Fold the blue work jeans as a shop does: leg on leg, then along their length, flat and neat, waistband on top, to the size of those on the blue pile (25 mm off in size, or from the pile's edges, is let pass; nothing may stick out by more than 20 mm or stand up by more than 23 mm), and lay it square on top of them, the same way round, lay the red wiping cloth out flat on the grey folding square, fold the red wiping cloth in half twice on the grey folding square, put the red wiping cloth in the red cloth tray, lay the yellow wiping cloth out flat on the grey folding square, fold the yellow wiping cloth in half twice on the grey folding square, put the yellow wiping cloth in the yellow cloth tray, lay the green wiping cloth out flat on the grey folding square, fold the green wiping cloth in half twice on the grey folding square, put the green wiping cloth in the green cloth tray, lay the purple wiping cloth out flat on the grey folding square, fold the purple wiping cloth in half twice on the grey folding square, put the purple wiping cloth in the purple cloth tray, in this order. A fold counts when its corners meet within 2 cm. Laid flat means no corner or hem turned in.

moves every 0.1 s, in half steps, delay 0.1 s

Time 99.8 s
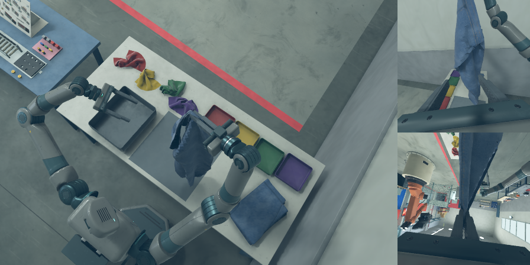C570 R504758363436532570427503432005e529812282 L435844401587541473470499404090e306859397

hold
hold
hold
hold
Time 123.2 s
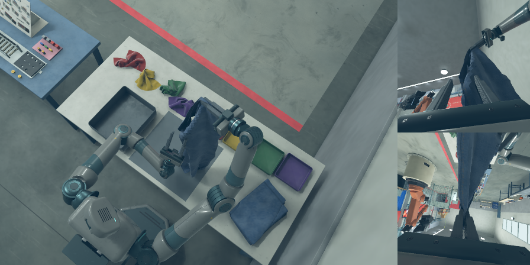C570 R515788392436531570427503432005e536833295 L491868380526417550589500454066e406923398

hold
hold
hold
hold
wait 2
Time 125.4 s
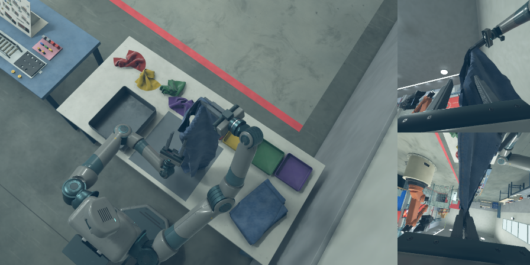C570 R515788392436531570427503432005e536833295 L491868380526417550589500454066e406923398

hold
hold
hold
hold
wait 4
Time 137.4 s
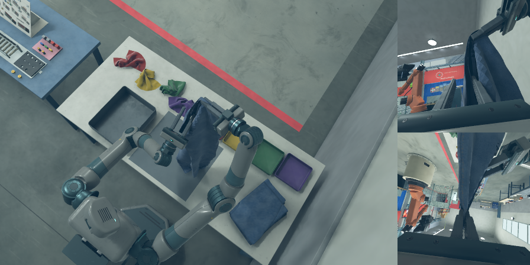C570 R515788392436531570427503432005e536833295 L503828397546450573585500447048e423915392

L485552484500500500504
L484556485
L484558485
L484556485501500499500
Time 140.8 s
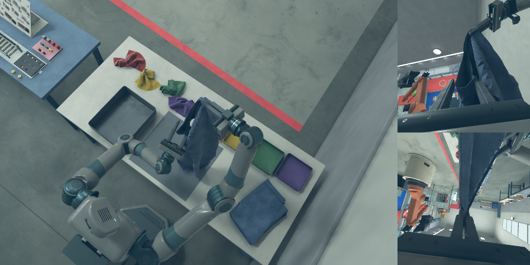C570 R515788392436531570427503432005e536833295 L497854391540439568586500449056e410937388

hold
hold
hold
hold
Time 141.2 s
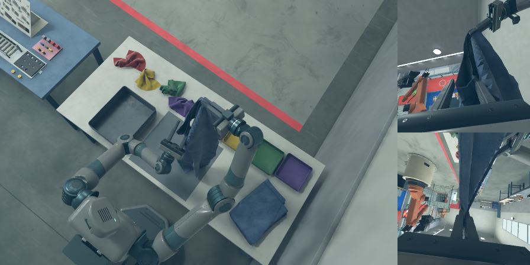C570 R515788392436531570427503432005e536833295 L497854391540439568586500449056e410937388

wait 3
L496500499500500500493
L497504497500500500485
L499508499
L500510500500500500490
L500508500
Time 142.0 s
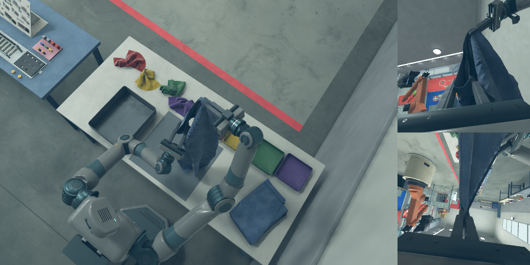C570 R515788392436531570427503432005e536833295 L497855391540439568586500449041e410937388

hold
hold
hold
L496498499500500500491
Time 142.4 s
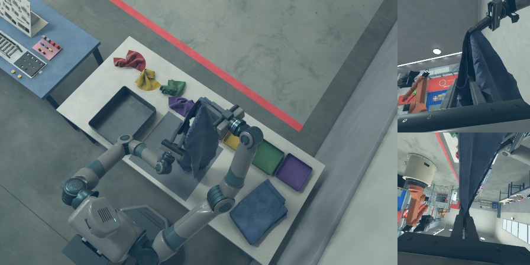C570 R515788392436532570427503432005e536833295 L498856391540439568586500449031e410938388

hold
hold
hold
L496498496500500500490
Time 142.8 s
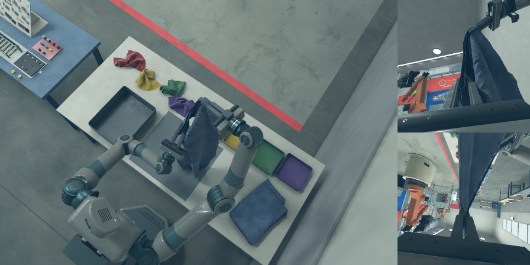C570 R515788392436531570427503432005e536833295 L498856391540439568586500449022e409938388

L496498496501500499490
hold
hold
L496498499500500500500
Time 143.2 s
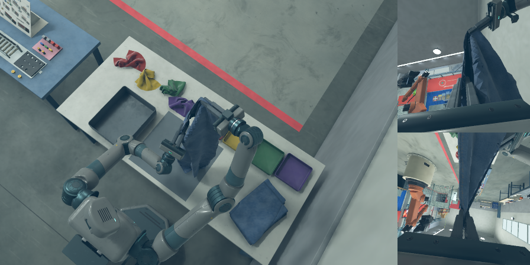C570 R515788392436531570427503432005e536833295 L498856391540438568586500449012e410938388

hold
L496498499500500500495
hold
hold
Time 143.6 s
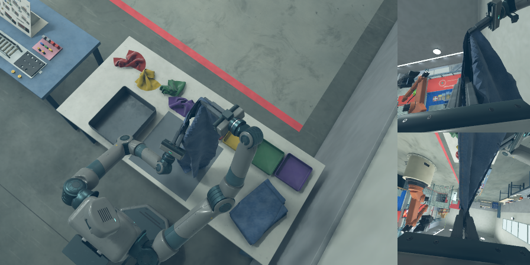C570 R515788392436532570427503432005e536833295 L498856391540439568586500449005e409938388

hold
hold
hold
hold
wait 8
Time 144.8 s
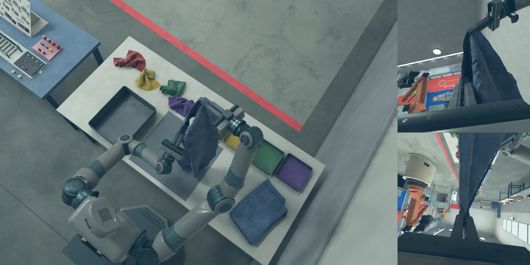C570 R515788392436532570427503432005e536833295 L498856391540438568586500449005e409938388

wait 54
L493496499500502500500
R494496495 L493494499500504500500
R495494493 L490492502500508500500
R495494490 L490490502500512500500
R495494487 L487488505499516501500
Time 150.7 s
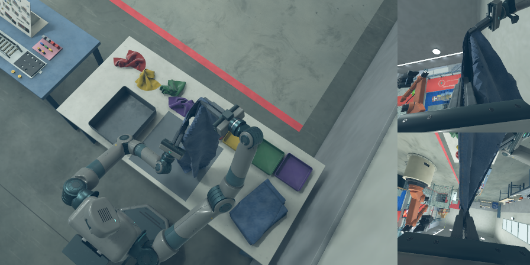C570 R515788392436531570427503432005e536833295 L497856391541439567585500448005e408938388

R494494486 L483486506499522501500
R492496485500498500500 L479482508499526501500
R492494482 L478480510500530503500
R493496480 L475476510500534503500
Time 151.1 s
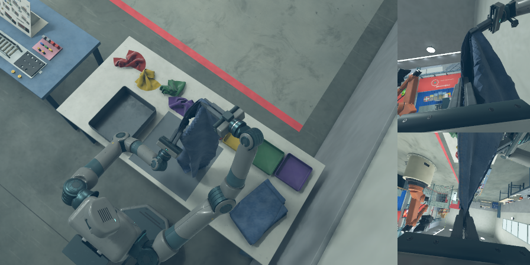C570 R515788390436531570427503431005e537833294 L496854392549439563580501439005e403937392

R493494478500498500500 L475474510500538503500
R495496476500496500500 L473472508500540503500
R495494476e504498493 L472470507499544501500
R493494475500496500500 L469468507500546503500
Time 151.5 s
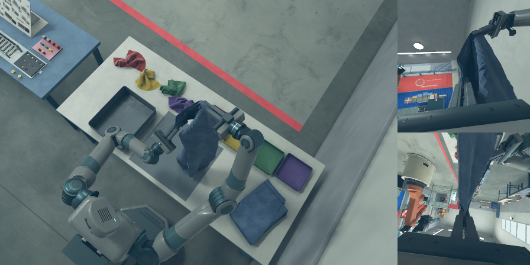C570 R515788388435532569428503431005e538834293 L493851394560440553567502425005e390932400

R492494473 L469466507500548503500
R492494471500496500500 L468466506499550504500
R494494471 L468464506499550504500
R496494469499496501500 L466464504499552504500
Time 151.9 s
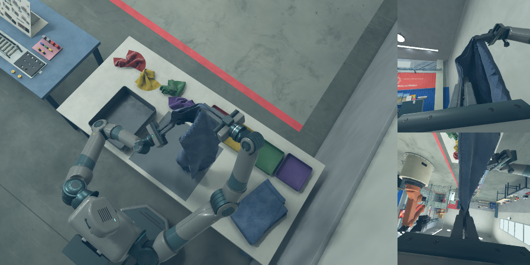C570 R515787384434532568429503429005e540834291 L489846396572442536546502411005e373925406

R496494466500496503500 L465462506499552504500e393440522
R493494466501496501500 L466462504499554504500e400438517
R493494466500496500500 L466458504499552504500e417446511
R493492466500496500500 L468456503500552503500e443470503
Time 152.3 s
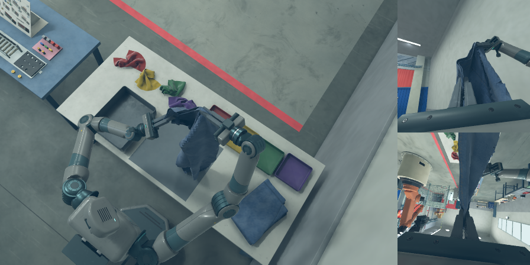C570 R514787380432532566431502428005e541835289 L484841397581443516520501402005e357916410

R496492466500496500500 L466456502502552504500
R496494466500494500500 L468458503500552506500
R496494466 L469458501500550506500
R494492468499496501500 L470458500499548504500e552548491
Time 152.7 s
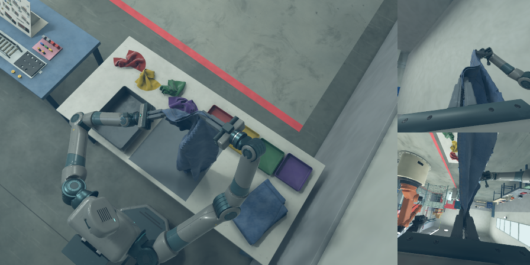C570 R513786375431533565432502427005e543835287 L479834398583445492492502400005e349912411

R494492468499496501500 L472458498499546504500e566544493
R493492466 L474458496500540508500
R494492465500496500500 L477458493506532514500e536478511
R493490464501496499500 L477452487512522522500
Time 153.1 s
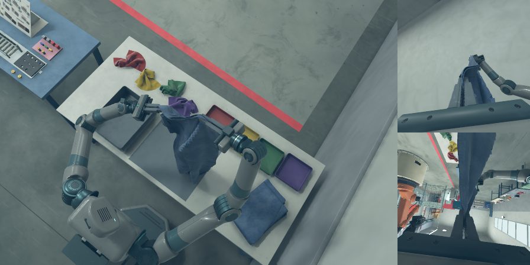C570 R513786371430533563434501425005e544836286 L475828399580448472467500405005e355917410

R490486461 L477448484517516532500
R487484458500496497500 L474440481520510537500
R487482455500496497500 L469432480522508541500
R487480452500496497500 L466426477523508543500
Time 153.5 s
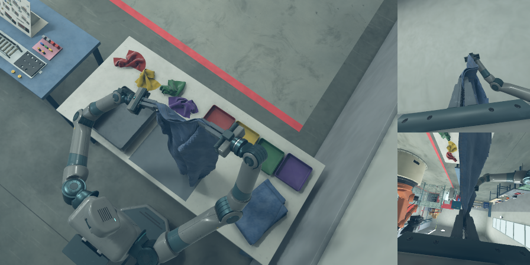C570 R512785366429533562435502424005e545836284 L472821397583462460457502410005e353903414

R488480451501496496500 L465422476525508544500
R488478451 L463418472526508546500
R488476451501496499500 L460414469526506546500
R486476450500494497500 L457412464526506546500e522334482
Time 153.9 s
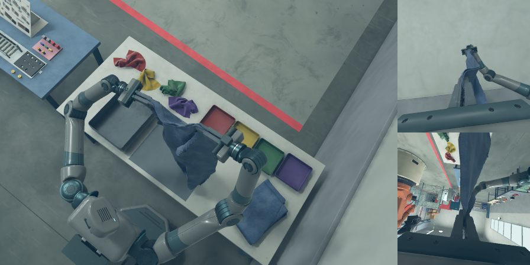C570 R510782360428535561436503423005e545834281 L467810394587487452452503412005e350879415

R486478450500494497500 L457410461525506544500
R485478451 L457408461525508544500
R487478452501496496500 L457408461525506541500
R488478454 L461412462522506539500
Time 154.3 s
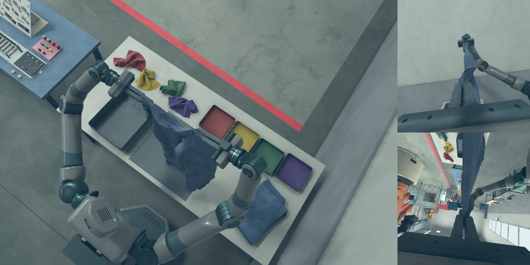C570 R508779353427536559438504421005e546832279 L461796390585515449448502415005e354854412

R489480455500496497500 L463418463521506536500
R490480458500496497500 L465424468518506533500e555366434
R488480462 L466432469517506529500
R489482468500496497500 L470442473514504523500
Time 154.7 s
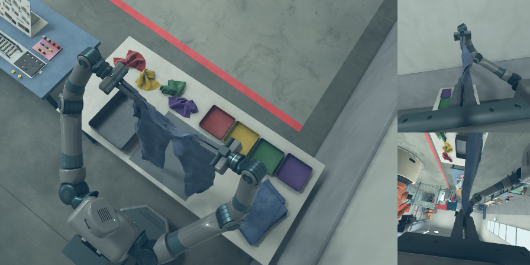C570 R507776346427537558440505420005e545830276 L455784385577538449444501417005e362831403

R492486473 L475452477512504519500
R493490480 L481464482508502515500
R495492487 L485474487506502511500
L491484492
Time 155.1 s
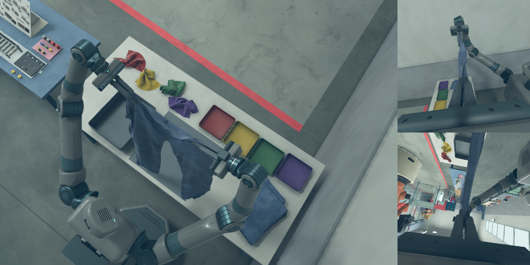C570 R506774342427538556441506419005e545828275 L451776382571550450442500418005e369816394

hold
R496496496
hold
hold
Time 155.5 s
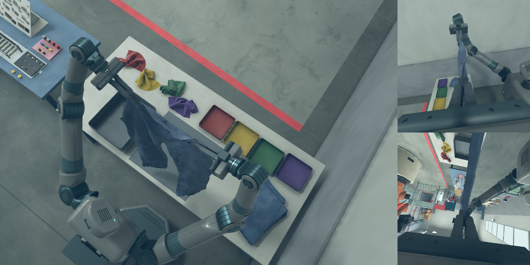C570 R506774342426538556441506419005e545827275 L451774381569553451442500419005e371813391

hold
hold
hold
hold
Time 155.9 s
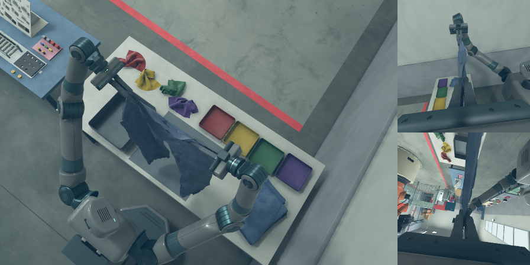C570 R505773342426538556441506419005e545827275 L450774381569553451442500419005e371813391

hold
hold
hold
hold
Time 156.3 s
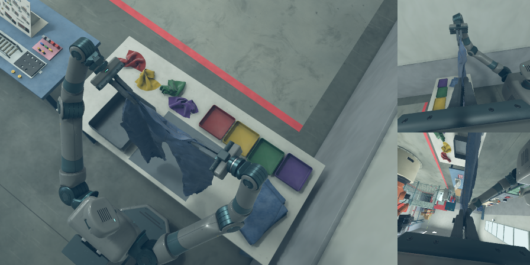C570 R505774342426538556441506419005e545827275 L450774381569553451442500419005e371813391

hold
hold
hold
hold
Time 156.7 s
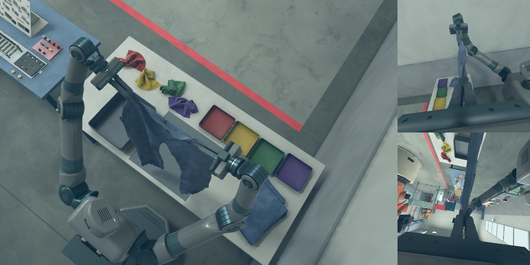C570 R505773342426538556441506419005e545827275 L450774381569553451442500419005e371813391

hold
hold
hold
hold
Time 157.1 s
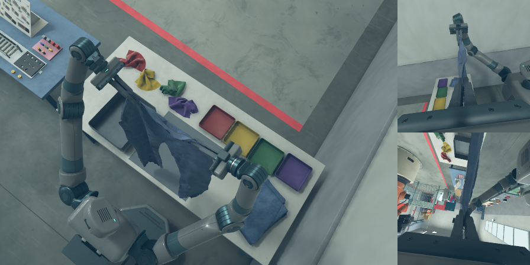C570 R505774342426538556441506419005e545827275 L450774381569553451442500419005e371813391

hold
hold
hold
hold
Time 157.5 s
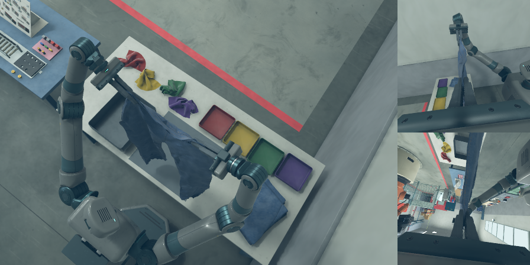C570 R505774342426538556441506419005e545827275 L450774381569553451442500419005e371813391

hold
hold
hold
hold
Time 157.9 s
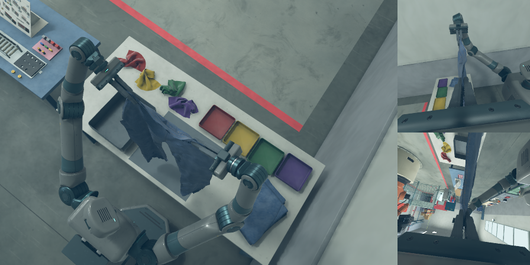C570 R505774342426538556441506419005e545827275 L450774381569553451442500419005e371813391

hold
hold
hold
hold
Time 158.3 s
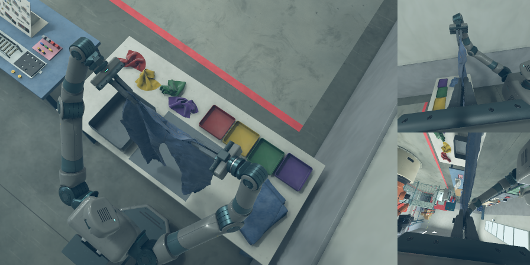C570 R505774342426538556441506419005e545827275 L450774381569553451442500419005e371813391

hold
hold
hold
hold
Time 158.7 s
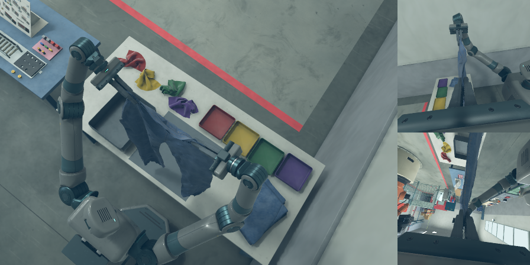C570 R505774342426538556441506419005e545827275 L450774381569553451442500419005e371813391

hold
hold
hold
hold
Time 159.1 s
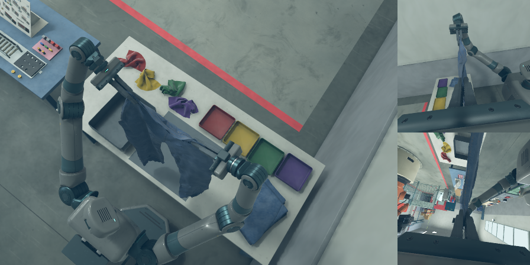C570 R505773342426538556441506419005e545827275 L450774381569553451442500419005e371813391

hold
hold
hold
hold
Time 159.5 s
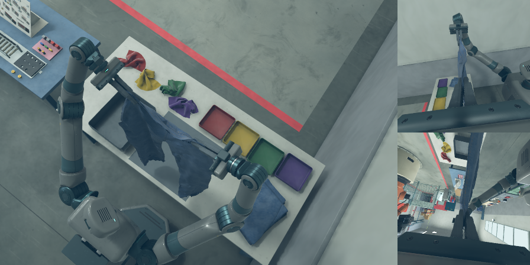C570 R505774342426538556441506419005e545827275 L450774381569553451442500419005e371813391

hold
hold
hold
hold
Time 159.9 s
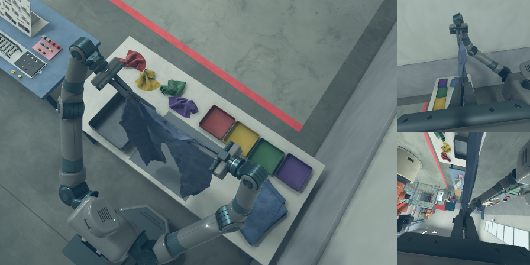C570 R505774342426538556441506419005e545827275 L450774381569553451442500419005e371813391

hold
hold
hold
hold
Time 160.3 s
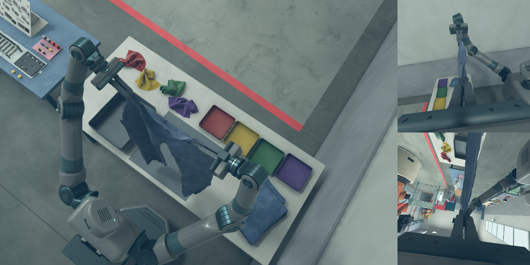C570 R505774342426538556441506419005e545827275 L450774381569553451442500419005e371813391

hold
hold
hold
hold
